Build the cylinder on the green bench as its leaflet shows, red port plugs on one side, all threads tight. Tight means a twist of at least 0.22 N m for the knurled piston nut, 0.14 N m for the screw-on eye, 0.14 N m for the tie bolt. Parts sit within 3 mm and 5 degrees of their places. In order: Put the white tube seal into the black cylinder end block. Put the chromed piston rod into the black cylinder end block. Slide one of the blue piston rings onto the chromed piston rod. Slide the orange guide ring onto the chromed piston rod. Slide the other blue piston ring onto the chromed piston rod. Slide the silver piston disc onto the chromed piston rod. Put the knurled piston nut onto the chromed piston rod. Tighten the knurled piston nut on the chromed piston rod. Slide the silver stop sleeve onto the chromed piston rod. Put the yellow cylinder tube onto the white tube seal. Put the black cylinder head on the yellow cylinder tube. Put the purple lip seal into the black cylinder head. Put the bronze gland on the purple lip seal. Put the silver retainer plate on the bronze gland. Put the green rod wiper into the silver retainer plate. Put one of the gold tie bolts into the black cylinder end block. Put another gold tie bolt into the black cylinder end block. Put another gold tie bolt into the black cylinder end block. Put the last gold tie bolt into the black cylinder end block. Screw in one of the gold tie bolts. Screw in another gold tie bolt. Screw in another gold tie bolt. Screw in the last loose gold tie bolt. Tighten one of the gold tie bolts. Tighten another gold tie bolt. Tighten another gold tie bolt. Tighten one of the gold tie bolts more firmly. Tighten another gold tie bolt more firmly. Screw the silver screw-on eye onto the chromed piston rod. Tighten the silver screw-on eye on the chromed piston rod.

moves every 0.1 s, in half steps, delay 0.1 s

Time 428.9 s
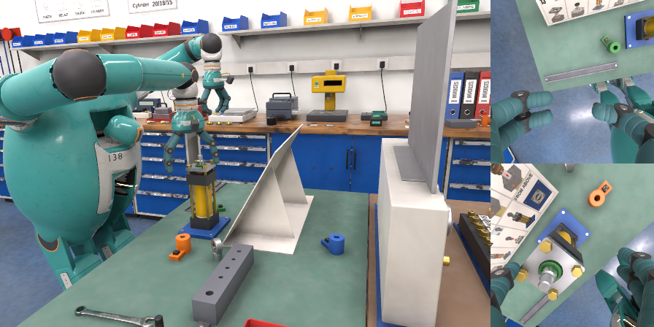C515 R457564480500600500410500457119t500427643i512563647m488563647e420502415 L469540557500600500444500417041t500530629i512472630m488472630e443482627

R518500498t500511503
R547502512t500508502
R516502548t500504501
R465498571t500498499e523488539
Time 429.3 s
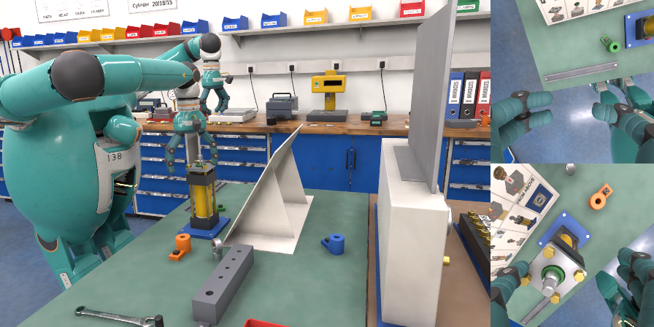C515 R461564479500600500410500457107t500439646i512563647m488563647e421503416 L468540557500600500444500417041t500530629i512472630m488472630e443482627

R456496536t500497499
R475498485t500497499
R500500475
R517502489
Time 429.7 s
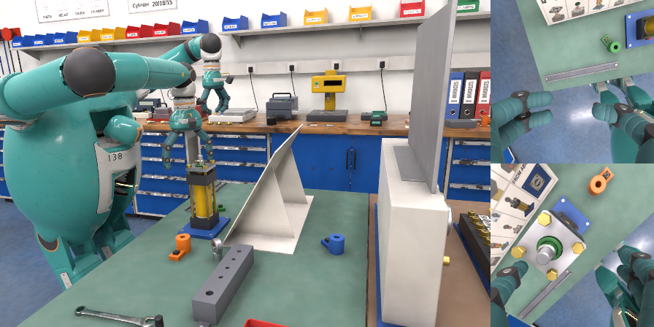C515 R455563486500600499410500457110t500437646i512563647m488563647e422501419 L468540557500600500444500417041t500530629i512472630m488472630e443482627

R522500491
R522500484
R515500474t500496500
R504500470t500499500
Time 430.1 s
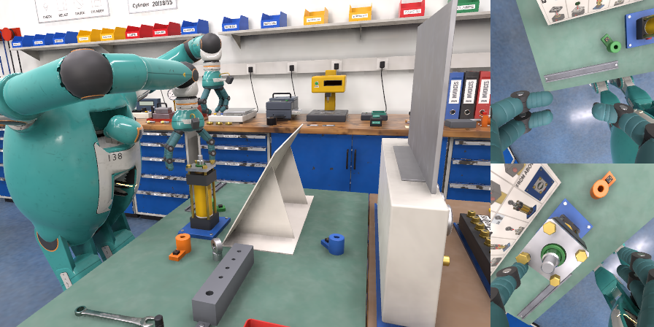C515 R457563485500600500411500455111t500435645i512563647m488563647e422502419 L468540558500600500444500417041t500530629i512472630m488472630e443482627

R489500475
R481500483t500506502
R479500487t500509502
R485500489t500512503
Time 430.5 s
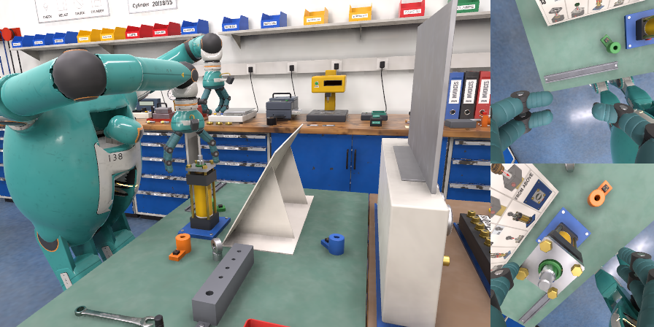C515 R457563480501600500410500457120t500426643i512563647m488563647e420502415 L469540557500600500444500417041t500530629i512472630m488472630e443482627

R520502498t500514503
R548502514t500510502
R515500549t500501500
R467498573t500497500e522488541
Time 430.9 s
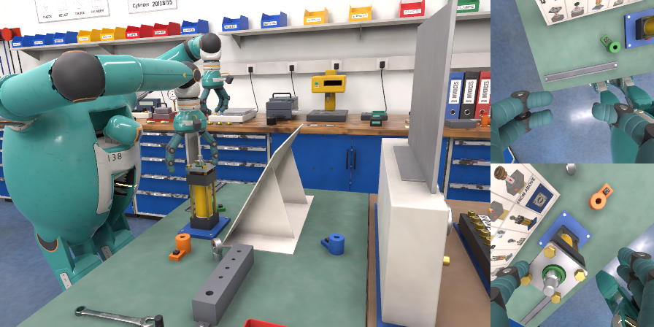C515 R461564480500600500410500457107t500439646i512563647m488563647e421503417 L468540557500600500444500417041t500530629i512472630m488472630e443482627

R460498554t500496499e512486525
hold
hold
hold
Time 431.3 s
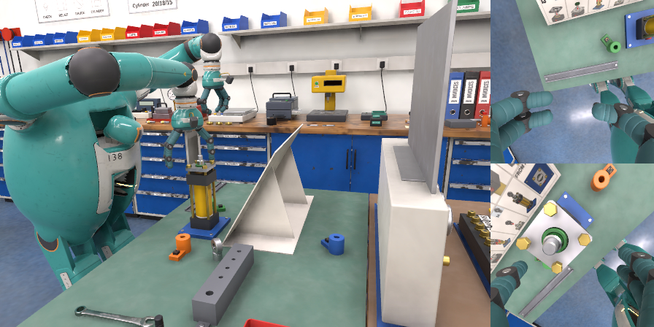C515 R455564490500600500410500457110t500436645i512563647m488563647e424501423 L468540557500600500444500417041t500530629i512472630m488472630e443482627

hold
hold
R494500481
R493502466
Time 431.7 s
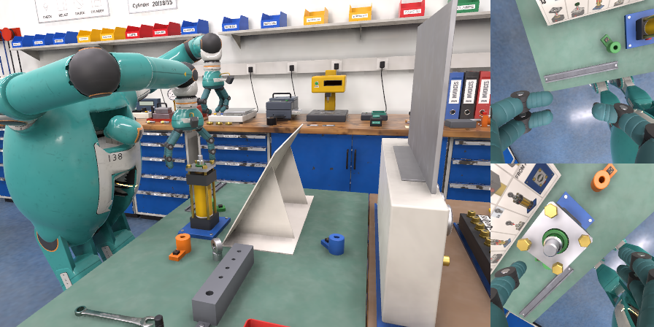C515 R456563490500600500410500457111t500435645i512563647m488563647e424501422 L469540557500600500444500417041t500530629i512472630m488472630e443482627

R503502473
R517500489
R522500491
R523502482t500499500
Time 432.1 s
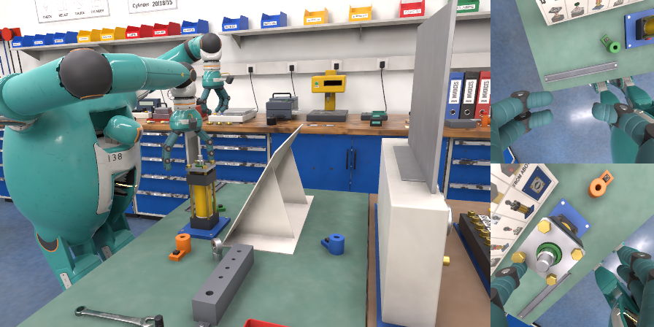C515 R456563485500600500410500456110t500436645i512563647m488563647e422502419 L468540557500600500444500417041t500530629i512472630m488472630e443482627

R513502475
R498502474
R487500481t500504501
R479500488t500506502
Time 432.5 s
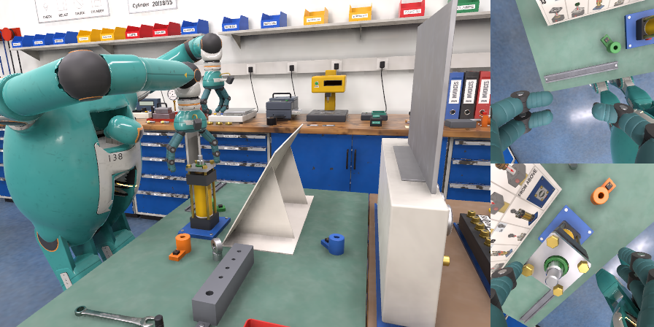C515 R459564481500600500410500456115t500431644i512563647m488563647e421502417 L469540557500600500444500417041t500530629i512472630m488472630e443482627

R478500490t500508502
R484500490t500510503
R517502499t500511503
R548502514t500507502
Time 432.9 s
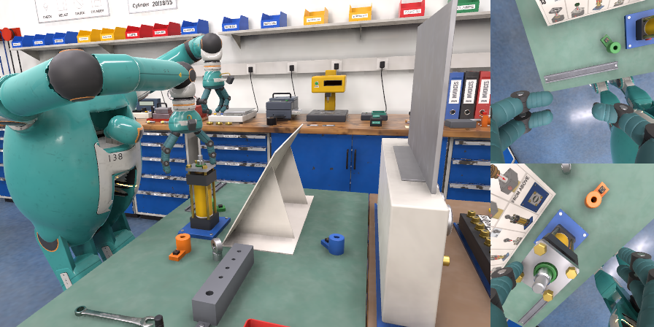C515 R456563478500600500409500458112t500434645i512563647m488563647e419502414 L469540557500600500444500417041t500530629i512472630m488472630e443482627

R516502548t500503500e526496541
R466500569t500498499e521488537
R457498534t500496499
R475498485
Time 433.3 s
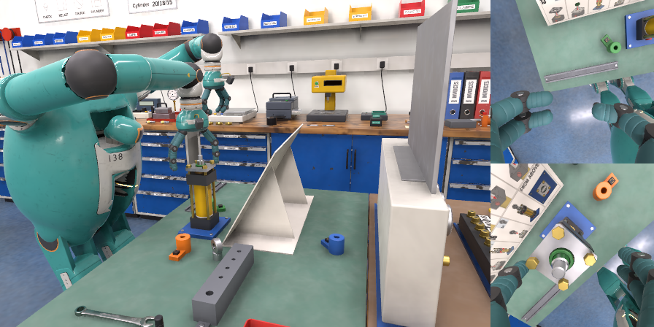C515 R458564487500600500410500457107t500439646i512563647m488563647e424502421 L469540557500600500444500417041t500530629i512472630m488472630e443482627

R500500475
R519502487
R524502491
R523502482t500497499
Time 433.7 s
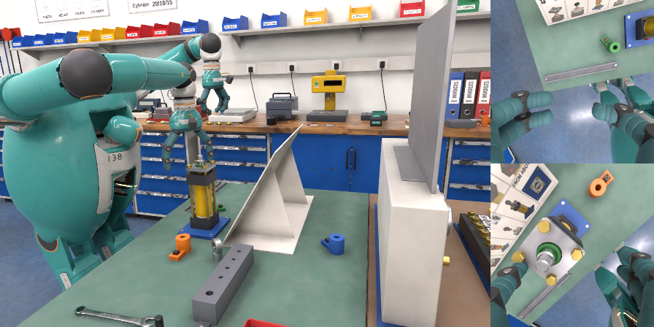C515 R456564485500600500410500456108t500438646i512563647m488563647e422502419 L468540557500600500444500417041t500530629i512472630m488472630e443482627

R513502473t500498499
R499500472
R488500479
R481500487t500505501
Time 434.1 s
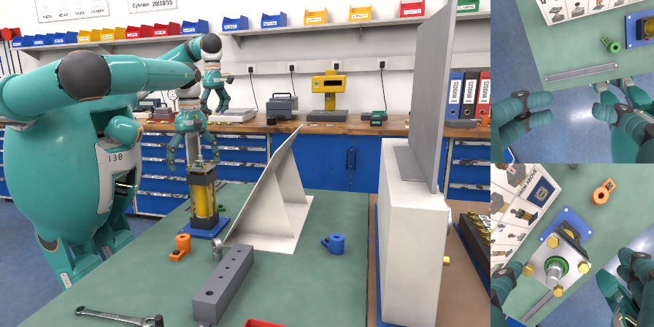C515 R459564481500600500410500456115t500431644i512563647m488563647e421502417 L469540557500600500444500417041t500530629i512472630m488472630e443482627

R479500488t500507502
R485500489t500509503
R518500498t500510503
R548500514
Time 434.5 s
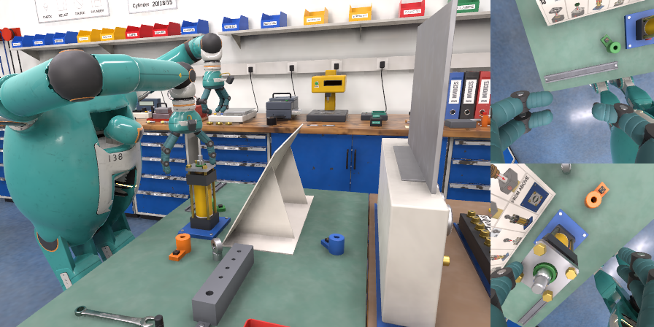C515 R456564478500600500410500457113t500434645i512563647m488563647e419502413 L469540557500600500444500417041t500530629i512472630m488472630e443482627

R516500548t500502500e526494543
R466498569t500498499e521486539
R459498535t500497499
R475502485
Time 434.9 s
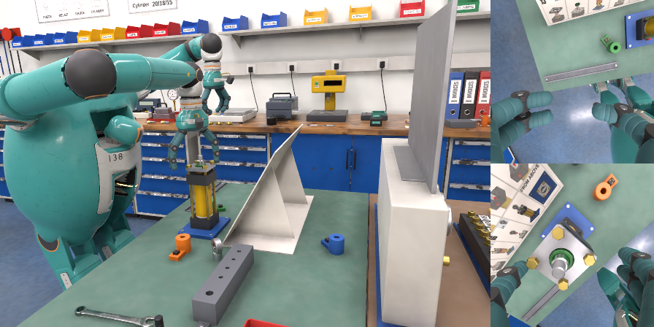C515 R458563487500600500410500457109t500438646i512563647m488563647e424501421 L469540557500600500444500417041t500530629i512472630m488472630e443482627

R502500475
R519500487
R523500489
R522502480t500497500
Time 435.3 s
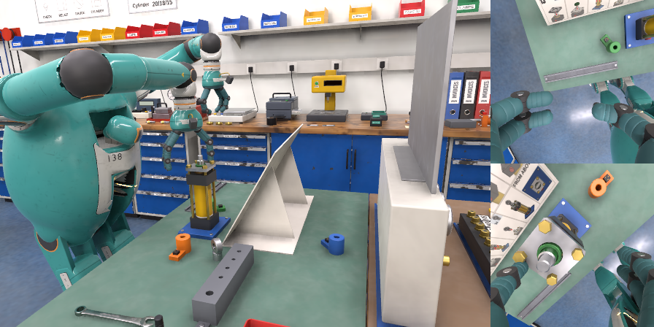C515 R456563485500600500410500456108t500438646i512563647m488563647e422502419 L468540557500600500444500417041t500530629i512472630m488472630e443482627

R512502472t500498500
R499504472
R487502481t500504501
R479500487
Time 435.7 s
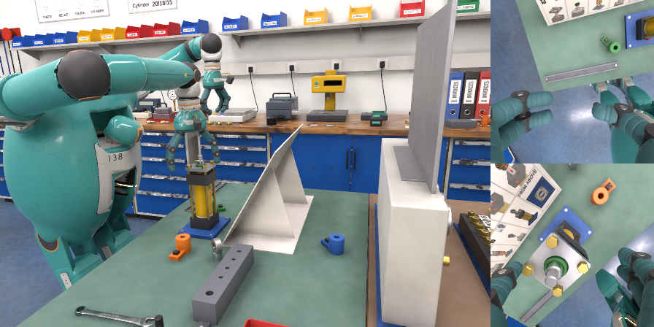C515 R459564481500600500410500456116t500430645i512563647m488563647e421502417 L469540557500600500444500417041t500530629i512472630m488472630e443482627

R478500490t500507502
R484500492t500509502
R516500501t500510502
R547502516
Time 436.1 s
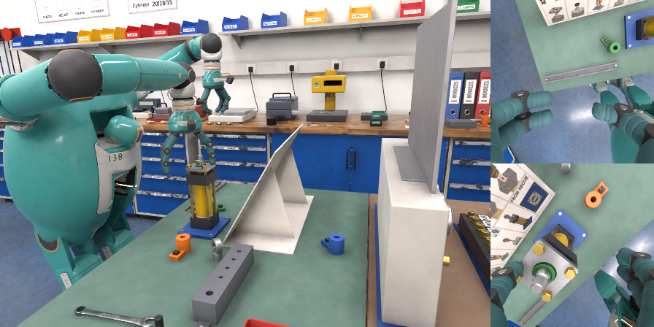C515 R456564478500600500409500458113t500434645i512563647m488563647e419502413 L469540557500600500444500417041t500530629i512472630m488472630e443482627

R514504551e528498543
R464504574t500498500e524490542
R459500554t500498500
R483500519
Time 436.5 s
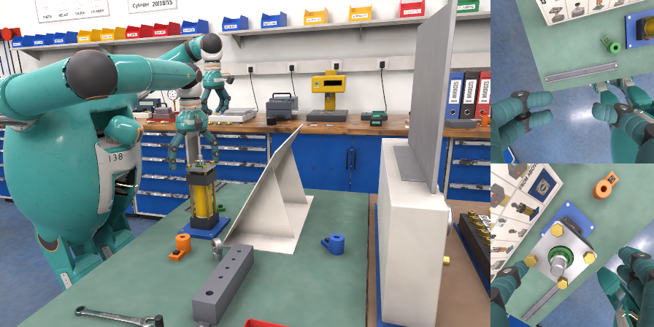C515 R457564488500600500410500457108t500438646i512563647m488563647e424502421 L469540557500600500444500417041t500530629i512472630m488472630e443482627

hold
hold
hold
hold
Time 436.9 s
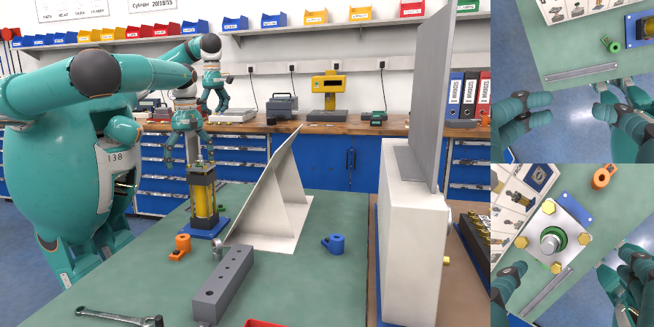C515 R455564490500600500410500457110t500436646i512563647m488563647e425502423 L469540557500600500444500417041t500530629i512472630m488472630e443482627

R494496479
R494496462
R506498470
R519500487
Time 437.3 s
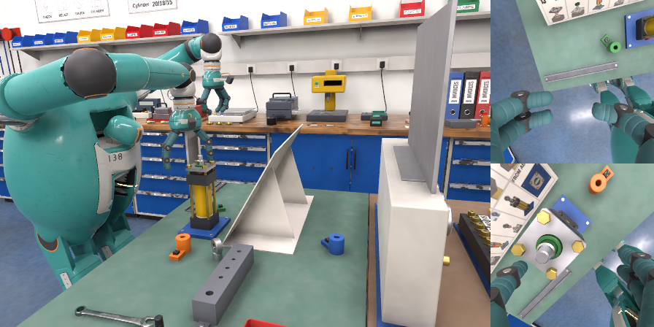C515 R455564488500600500410500457110t500436646i512563647m488563647e423502419 L469540557500600500444500417041t500530629i512472630m488472630e443482627

R522500491t500499499
R520500484
R515500475t500497499
R501502473
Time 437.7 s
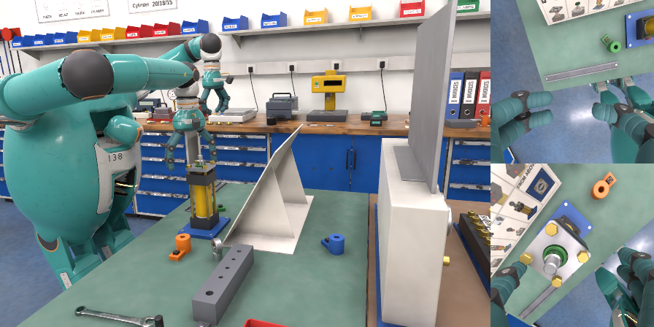C515 R458563485500600500410500455112t500434645i512563647m488563647e422502419 L469540557500600500444500417041t500530629i512472630m488472630e443482627

R489502477t500503501
R481502483
R479502487t500507502
R485502489t500509502
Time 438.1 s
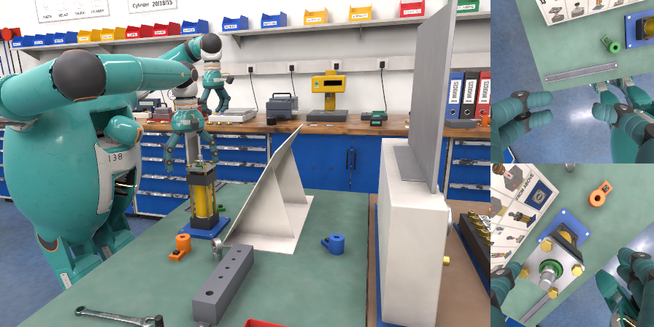C515 R457563480501600500410501457117t500429644i512563647m488563647e420502415 L469540557500600500444500417041t500530629i512472630m488472630e443482627

R520502498t500509502
R548502514t500506502
R516500548t500500501e526494543
R466498569t500498500e521486539
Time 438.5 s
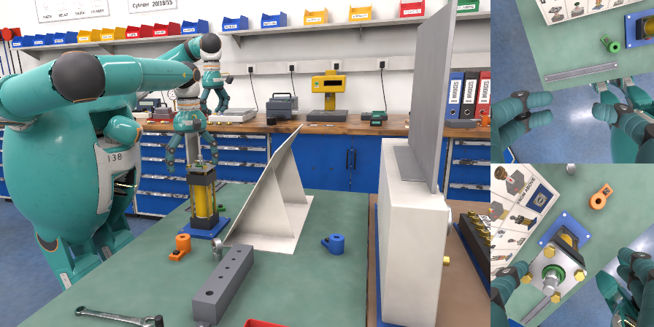C515 R461563479500600500410500457108t500438646i512563647m488563647e421503416 L468540557500600500444500417041t500530629i512472630m488472630e443482627

R457498534t500497499
R475502485
R502502475
R519502487
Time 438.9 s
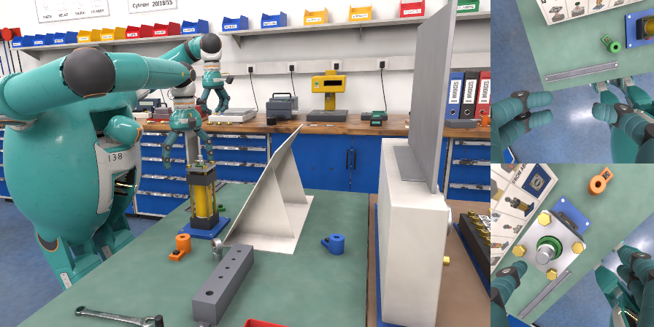C515 R455563487500600499410500457110t500436646i512563647m488563647e422501419 L468540557500600500444500417041t500530629i512472630m488472630e443482627

R524502491
R523502482
R513502473
R501502471
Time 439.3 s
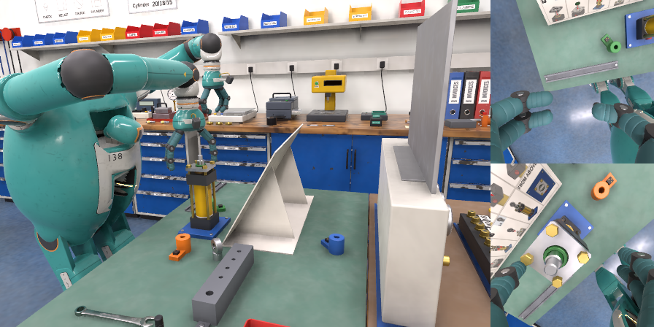C515 R458563484500600500410500456113t500434645i512563647m488563647e422502418 L468540557500600500444500417041t500530629i512472630m488472630e443482627

R489502477
R481500487t500505501
R480500489t500506502
R487502489t500507502
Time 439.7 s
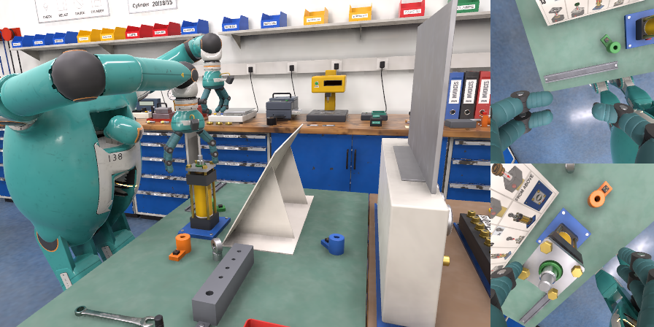C515 R457563479501600500410501457116t500431644i512563647m488563647e420502415 L469540557500600500444500417041t500530629i512472630m488472630e443482627

R522502497t500507502
R549502512
R515504549t500499500e526496541
R464504574e523490539
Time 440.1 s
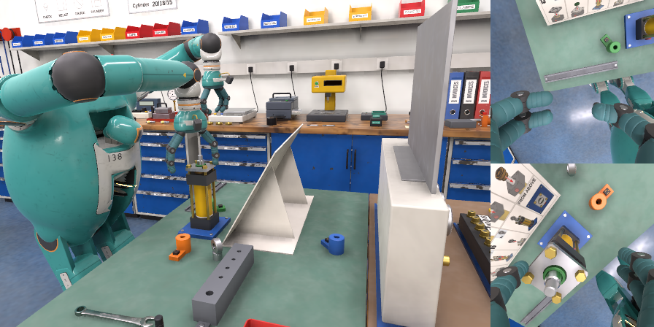C515 R461564479500600500410500457108t500438646i512563647m488563647e421503416 L468540557500600500444500417041t500530629i512472630m488472630e443482627

R456500536
R476498483
R502498475
R518500489
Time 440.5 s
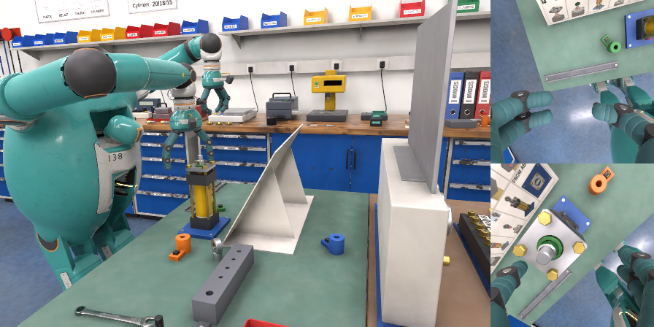C515 R455564486500600499410500457110t500436646i512563647m488563647e423502419 L468540557500600500444500417041t500530629i512472630m488472630e443482627

R524500491t500499499
R524500481
R514502471t500498499
R500502470
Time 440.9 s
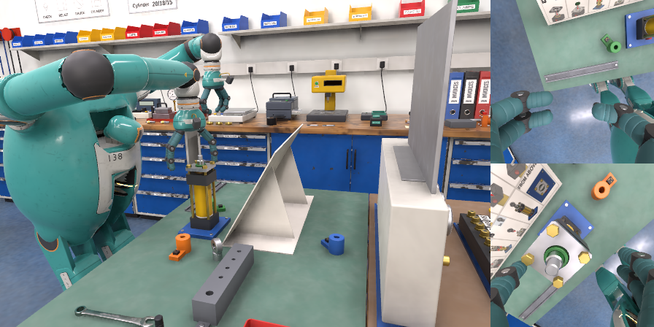C515 R459563484500600500410500456112t500434645i512563647m488563647e422502419 L469540557500600500444500417041t500530629i512472630m488472630e443482627

R487500477
R479500487t500504501
R478500490
R488502492t500506502
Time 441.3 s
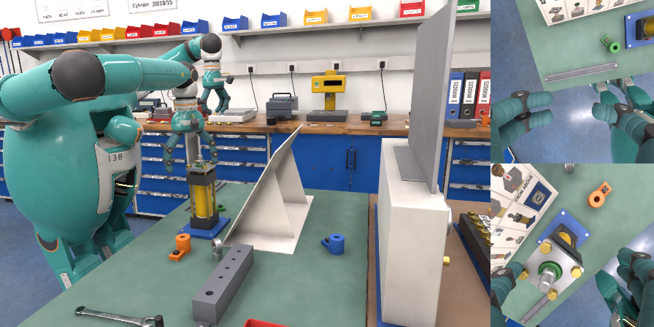C515 R457563479501600500410501457115t500431644i512563647m488563647e420502414 L469540557500600500444500417041t500530629i512472630m488472630e443482627

R523502500t500505502
R555496506
R542478506t500499500e513486523
R516462501e501474511
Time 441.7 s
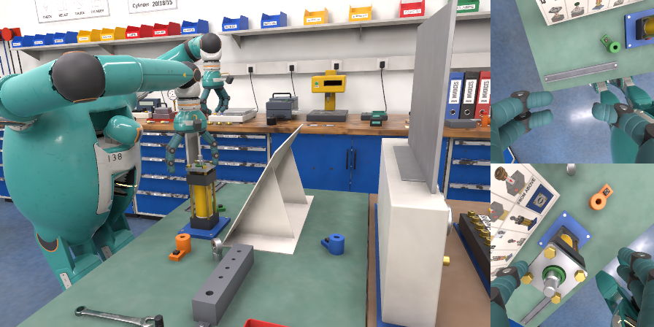C515 R461563479500600500410500457109t500437646i512563647m488563647e421503416 L468540557500600500444500417041t500530629i512472630m488472630e443482627

R503452499
R500456500
R502474501
hold
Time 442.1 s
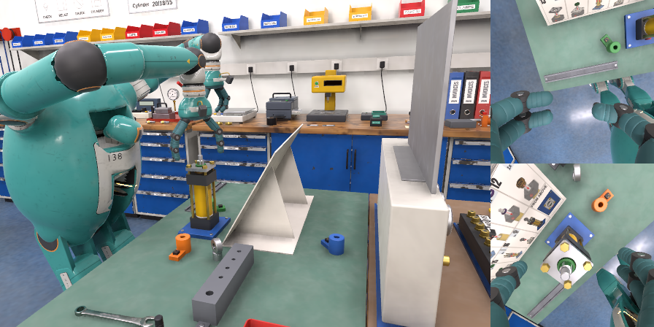C515 R463554479500600500410500457110t500436646i512563647m488563647e421498418 L468540557500600500444500417041t500530629i512472630m488472630e443482627

hold
hold
Rt500508500i500504501m500504501
Rt500521502i500512497m500512497
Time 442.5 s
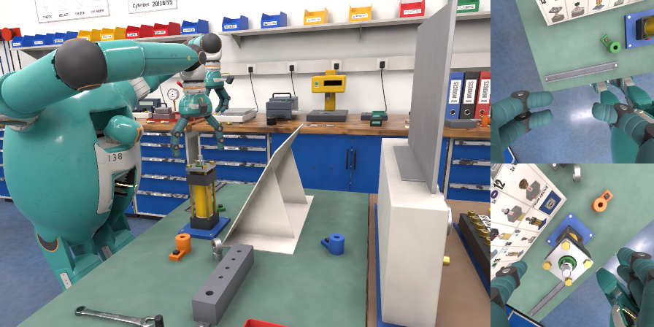C515 R464553479500600500410500457111t500436646i512563647m488563647e421497418 L469540557500600500444500417041t500530629i512472630m488472630e443482627

Rt500529503i500520492m500520492
Rt500529501i500522490m500522490
Rt500529498i500519491m500519491
Rt500528495i500513493m500513493
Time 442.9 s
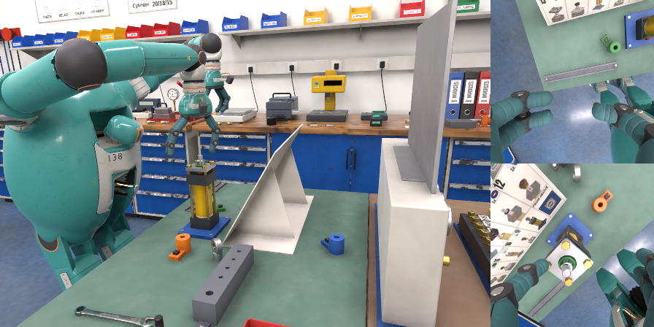C515 R464553479500600500410500457101t500466648i512584640m488584640e421497418 L469540557500600500444500417041t500530629i512472630m488472630e443482627

Rt500527493i500510495m500510494
Rt500526491i500508495m500509495
Ri500507495m500507495
Rt500510495i500507495m500507495
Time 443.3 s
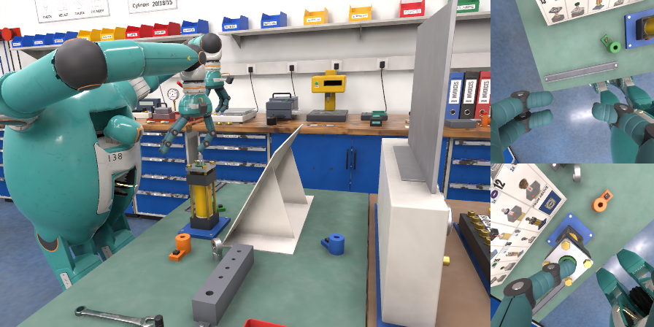C515 R464553479500600500410500457082t500499640i512597633m488598632e421497418 L469540557500600500444500417041t500530629i512472630m488472630e443482627

hold
hold
R514500509497516514500i500501499
R529502520495530528500
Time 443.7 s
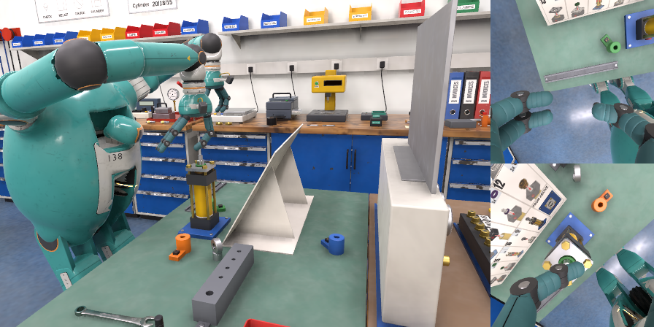C515 R464553479499600500409499458082t500505637i512603628m488604628e421497418 L469540557500600500444500417041t500530629i512472630m488472630e443482627

R540504526493536533500
R542502527492540537500
R538504526492538535500
R533504522494534530500
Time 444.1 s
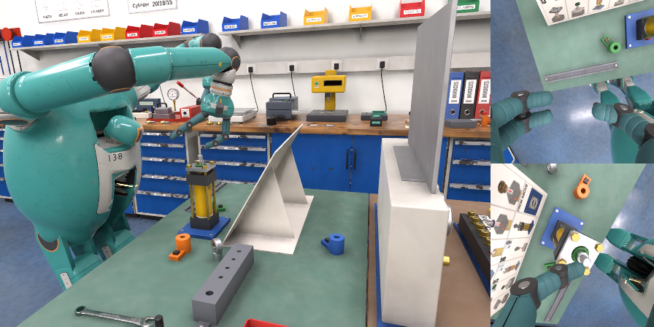C515 R472553485471596499405471486082t500505637i512604628m488604628e430500435 L469540557500600500444500417041t500530629i512472630m488472630e443482627

R530506519495530526500
R521516513495522520500
R513528506497512509500
R506534500499506504500
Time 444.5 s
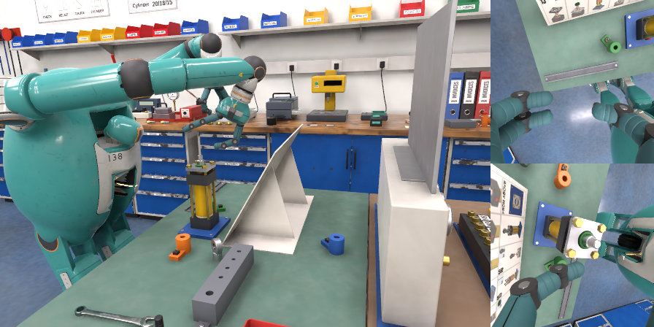C515 R476556489454589503411454505082t500505637i512604628m488604628e435506455 L469540557500600500444500417041t500530629i512472630m488472630e443482627

R503536499
R502536501
R502532501
R502520501
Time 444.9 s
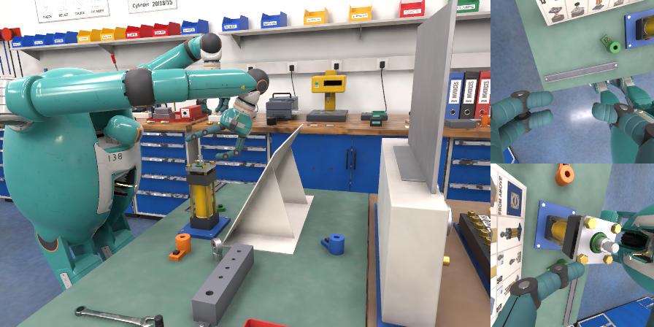C515 R477564489454589503412453506082t500505637i512604628m488604628e435511457 L469540557500600500444500417041t500530629i512472630m488472630e443482627

R500508500
hold
hold
R500500500500498500500
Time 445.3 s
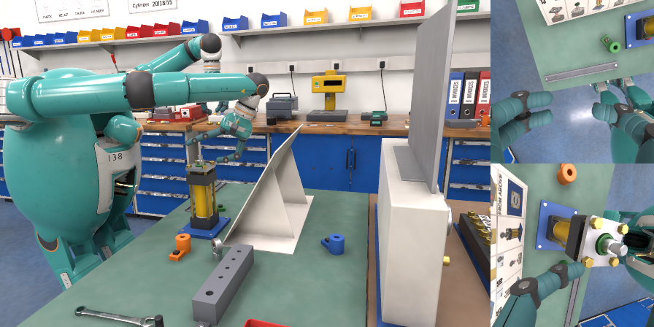C515 R477566489454589503412454507082t500505637i512604628m488604628e436512457 L469540557500600500444500417041t500530629i512472630m488472630e443482627

R499500502500496500500
R497500501500494500500
R497500501500492500500
R499502502500488500500
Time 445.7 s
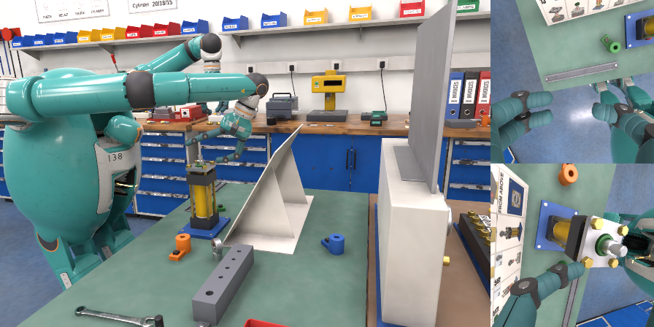C515 R477566489454589502411454503082t500505637i512604628m488604628e436512457 L469540557500600500444500417041t500530629i512472630m488472630e443482627

R497502503500486500500e501492509
R492502504
R489500501
R488500498
